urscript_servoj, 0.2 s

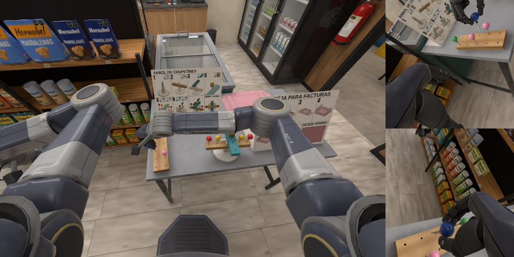R joints -3 78 -95 82 56 -53 40, 428 190 988, 0 0 -100, 56 83 0, 23, tips 15 26 125, 23 64 126, 7 64 126, -10 41 63, -22 40 57. L joints 10 86 98 101 -63 -113 -142, 335 439 1020, -1 0 -100, -84 55 1, 96, tips 15 12 123, 21 -106 124, 4 -106 125, -13 -107 122, -28 -104 102. Torso joints 663. Base. Head 0 52. Camera 109 2 1517, 61 0 -79, 0 -100 0
servoj([-0.0574, 1.3651, -1.6531, 1.4354, 0.9732, -0.9244, 0.6923]) # right
rq_move(195) # right
set_thumb([0.015, 0.026, 0.125]) # right
set_index([0.023, 0.064, 0.126]) # right
set_middle([0.007, 0.064, 0.126]) # right
set_ring([-0.010, 0.041, 0.063]) # right
set_little([-0.022, 0.040, 0.057]) # right
servoj([0.1797, 1.4953, 1.7107, 1.7693, -1.0929, -1.9761, -2.4870]) # left
rq_move(0) # left
set_thumb([0.015, 0.012, 0.123]) # left
set_index([0.021, -0.106, 0.124]) # left
set_middle([0.004, -0.106, 0.125]) # left
set_ring([-0.013, -0.107, 0.122]) # left
set_little([-0.028, -0.104, 0.102]) # left
set_torso([0.663])
set_base([0.000, 0.000, 0.0000])
set_head([0.0006, 0.9082])

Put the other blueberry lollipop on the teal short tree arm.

servoj([-0.0577, 1.3696, -1.6479, 1.4361, 0.9813, -0.9299, 0.6876]) # right
rq_move(234) # right
set_thumb([0.015, 0.030, 0.124]) # right
set_index([0.023, 0.062, 0.126]) # right
set_middle([0.007, 0.063, 0.126]) # right
set_ring([-0.010, 0.041, 0.062]) # right
set_little([-0.021, 0.040, 0.058]) # right
servoj([0.1794, 1.4959, 1.7101, 1.7702, -1.0933, -1.9767, -2.4871]) # left
